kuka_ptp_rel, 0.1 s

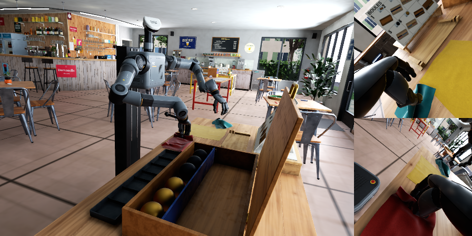R joints 10 61 -38 120 80 -58 -51, 403 -166 18, 0 0 -100, 2 100 0, 0, tips 17 42 121, 24 58 124, 6 57 124, -13 53 121. L joints 61 77 -88 120 38 -39 62, 559 180 123, 0 0 -100, -93 37 0, 44, tips 17 -16 123, 26 -77 125, 6 -77 125, -15 -77 121. Torso joints 682. Base. Camera 848 -1445 495, -34 90 -26, 93 37 6

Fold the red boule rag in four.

R: PTP_REL {A1 0.05, A2 0.66, A3 0.75, A4 0.65, A5 0.74, A6 -0.43, A7 0.26}
L: PTP_REL {A1 0.01, A2 -0.03, A3 -0.01, A4 -0.05, A5 0.02, A6 0.01, A7 -0.02}
L: GRIP(43.8)
